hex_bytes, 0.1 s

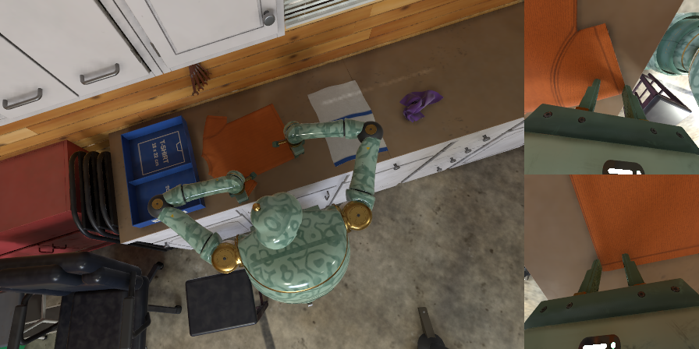R 21 1223 520, 0 100 1, -41 -1 91, 38. L -228 1227 314, -1 100 0, 40 0 -92, 40. Base. Camera 1246, -10 94 32, 99 11 0

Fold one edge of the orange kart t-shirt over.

80080081A800800800A7580080081A800800800A28800800800
